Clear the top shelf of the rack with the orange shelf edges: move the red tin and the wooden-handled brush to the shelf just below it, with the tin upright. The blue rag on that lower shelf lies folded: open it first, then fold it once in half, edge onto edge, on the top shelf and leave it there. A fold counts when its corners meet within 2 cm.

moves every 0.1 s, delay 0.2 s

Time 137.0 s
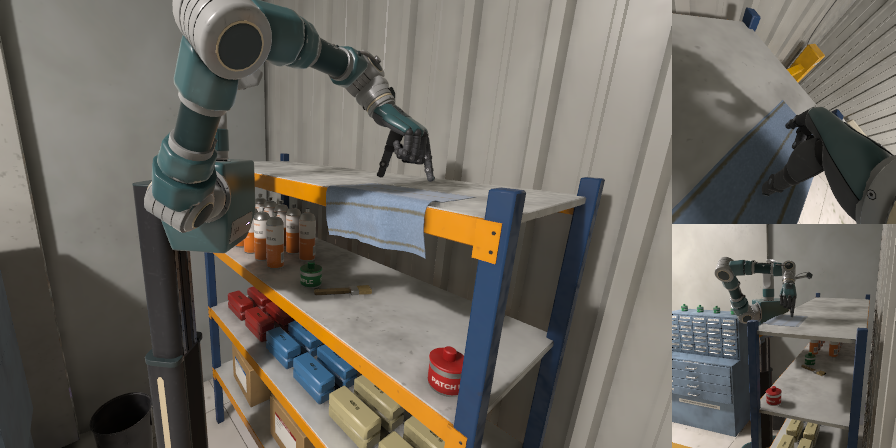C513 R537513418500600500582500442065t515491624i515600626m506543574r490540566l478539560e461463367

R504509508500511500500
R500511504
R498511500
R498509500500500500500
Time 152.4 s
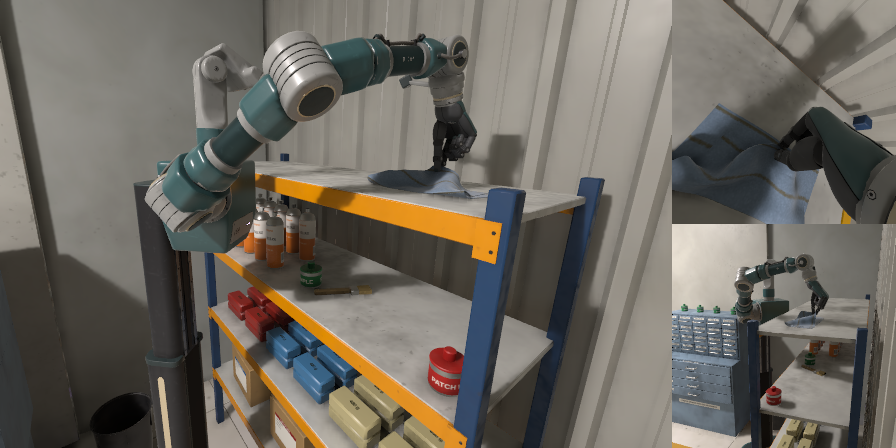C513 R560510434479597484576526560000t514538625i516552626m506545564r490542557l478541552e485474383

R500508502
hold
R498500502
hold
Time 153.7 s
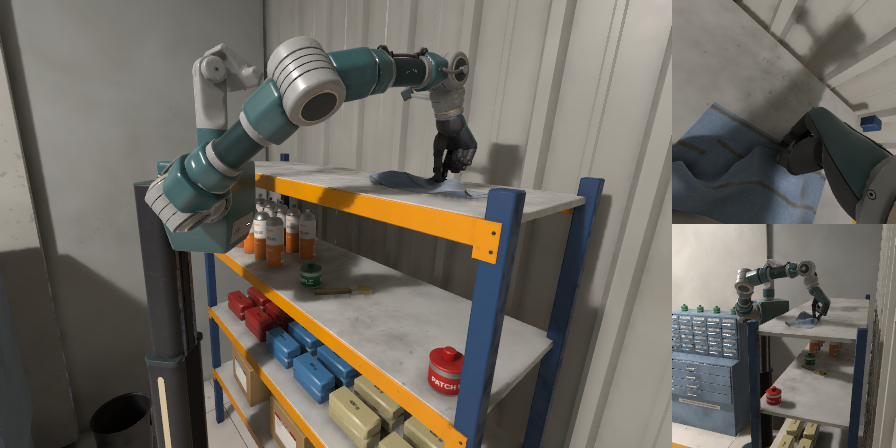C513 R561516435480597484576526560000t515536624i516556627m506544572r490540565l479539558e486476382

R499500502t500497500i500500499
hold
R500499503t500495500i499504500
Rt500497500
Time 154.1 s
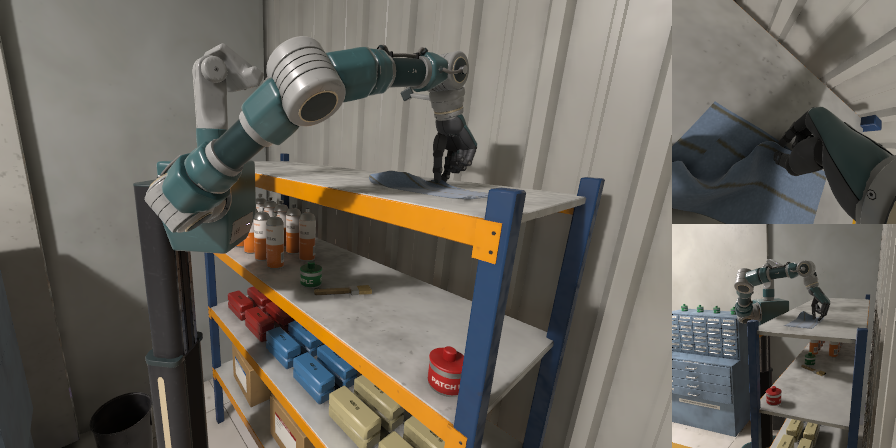C513 R561516435480597484576526560001t515535624i516559626m506543574r490540566l479539559e486476382

Rt500495500i499505500
R499498502t500498500i500503500
R500494503t500496500i500504500
R500490504t500498500i500502500
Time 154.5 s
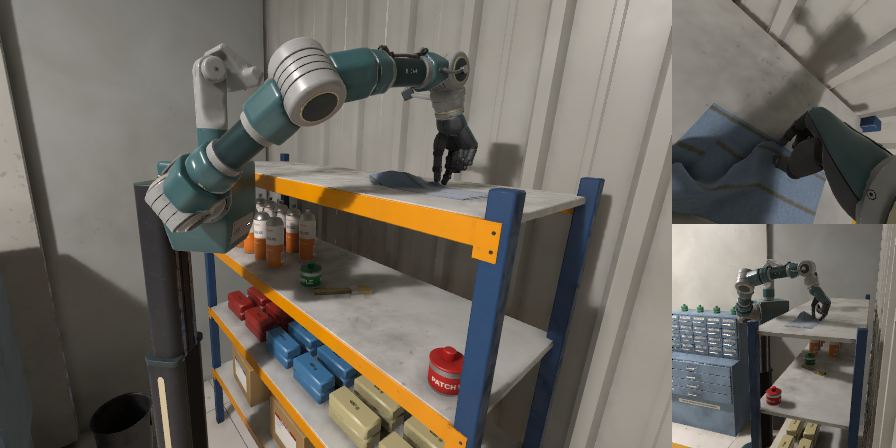C513 R561516436480597484576526560008t515530624i515563625m506543574r490540566l479539559e487476383

R497484506
R493479509t500503500i500498500
R484481512t500505499i500497499e493489506
R476487515t500502500i500499500e489487501
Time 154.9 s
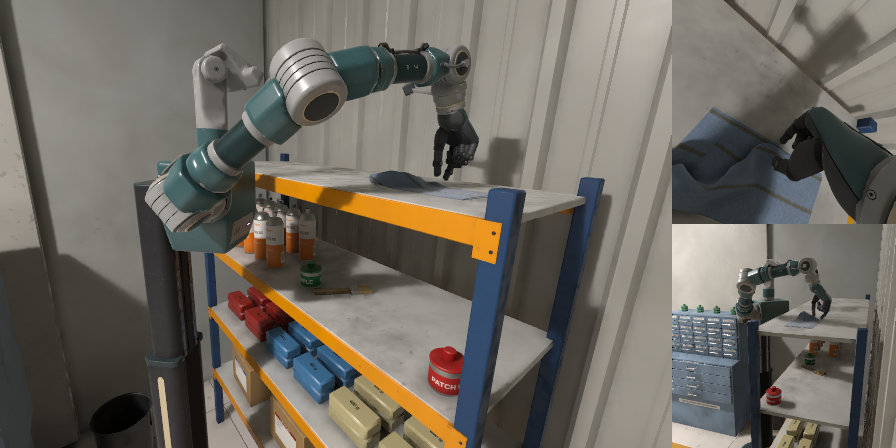C513 R562512437480597484576526560011t515528624i515565625m506543574r490540566l479539559e487476385

R475491514t500501500i500499500e490489498
R480494512t500504499i500496499m500500498r500500499l500500499
R490497507t500501500i500498500m499500500r500500501l500500501
Rt500503499i500498499r500500499l501500500
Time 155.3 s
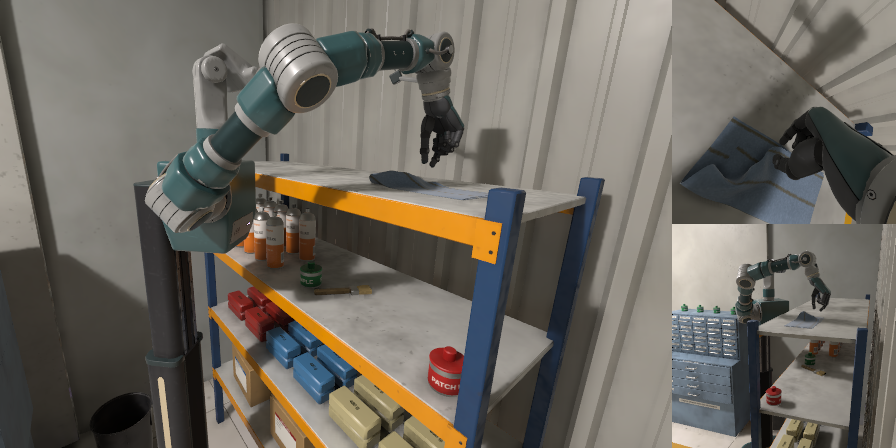C513 R554506442480597484576526560008t515531624i515564625m506543574r490540566l479539559e483471385

R499500502t500499501i500501501m500500501r500500501l500500501
Rt500501500i500499500r500500499
R496500502t500499501i500501501r500500501
R490504503t500501500i500499500
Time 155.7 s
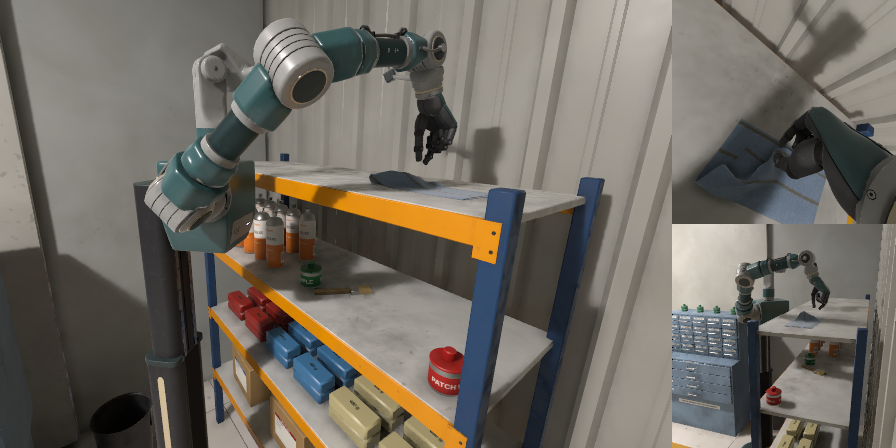C513 R552505443480597484576526560004t515533624i516561625m506543574r490540566l479539560e482470385

R483509504t500505499i500496499m500500499r500500499l501500498
R478513505t500503500i500496500m500500501r500500499l501500500
R478514505t500503499i500498499m500501500l501500499
R483515504t500499501i500501501m500500501r500500501l500500501e494498492
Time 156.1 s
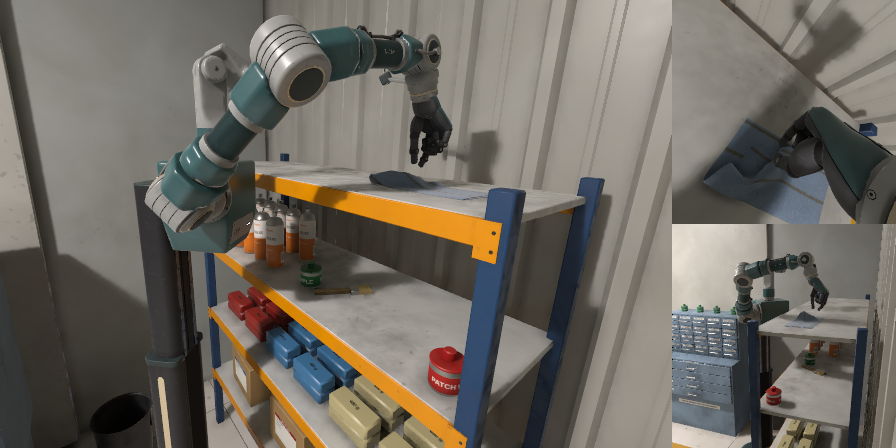C513 R548507444480597484576526560003t515534624i516561625m506543574r490540566l478539560e480469382

R490515503t500499500i500501500
R495514502t501503499i501496499m500500499r500500499l500500499
R498511501t500499500i500499500m499500500r499500500l501500500
R499508500t500503499i500497499m500500499r500500499l500500499
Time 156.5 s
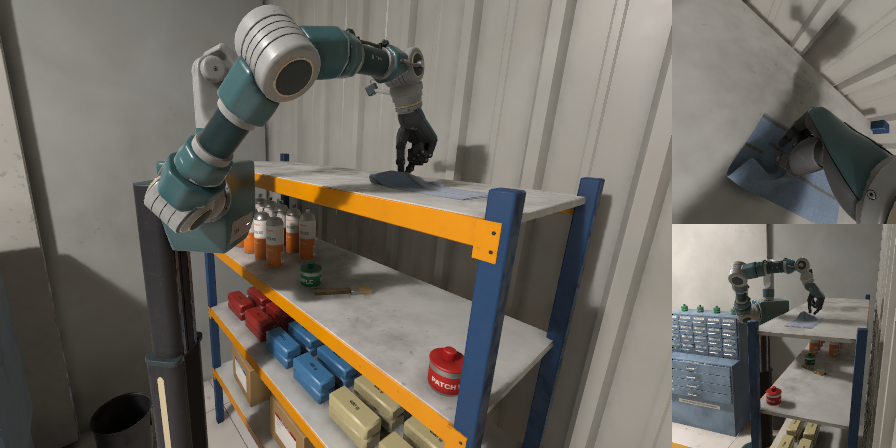C513 R541513444480597484576526560001t515536624i516559625m506543574r490540566l479539560e477468378

R498505501t500505499i500496499m500500497r500500497l500500498
R498503502t500499501i500500501m500500501r500500501l500500501
Rt500499500i500501500m500500501r500500501l500500501
Rt500503499i500497499m500500499r500501499l500500499
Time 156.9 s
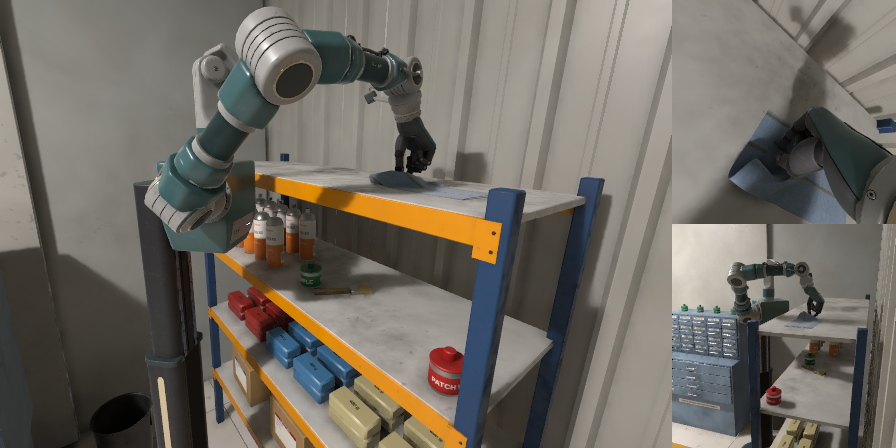C513 R541517444480597484576526560000t515538623i516556624m506544573r490540565l479539558e477469376

Rt500499501i500502501m500500501r500500501l500500501
Ri500502501r500500501
R499500502
R499502504
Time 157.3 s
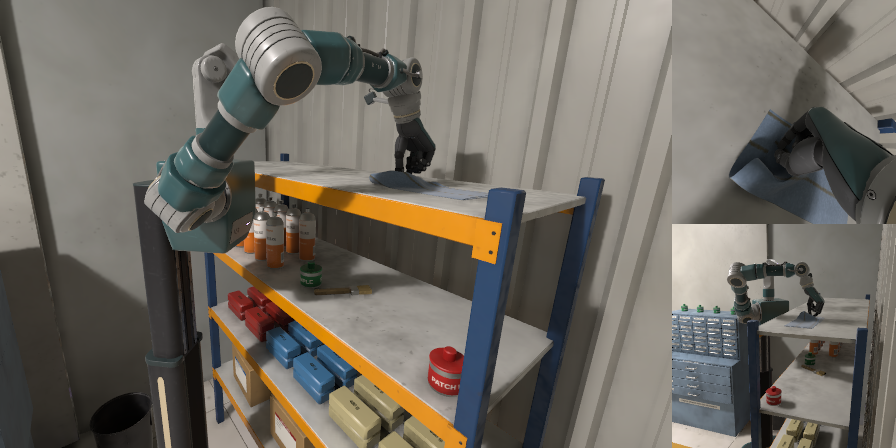C513 R541517444480597484576526560000t515538624i516556625m506543574r490540566l478539559e477469376

R499502506i499502501
R499502508
R499501509
R499501509i499504501
